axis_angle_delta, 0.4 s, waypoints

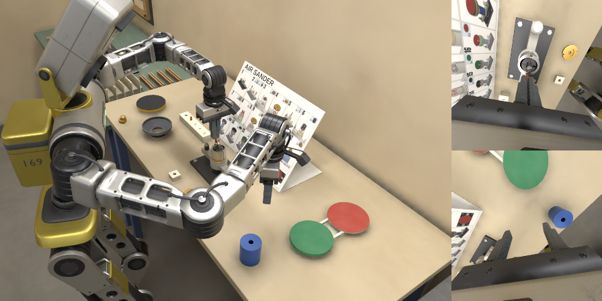R 516 -182 163, 0 0 -100, -35 -94 0, 64. L 431 119 152, 0 0 -100, -94 -35 0, 2. Base. Camera 220 -947 934, 18 77 -62, 97 -22 0

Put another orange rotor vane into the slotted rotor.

right position: 0.0 0.0 -0.1
left position: 0.2 -0.4 -2.0; rotation: 0.10 0.04 -0.99 0.4; gripper: 0.0
base: 0.0 0.0 0.0
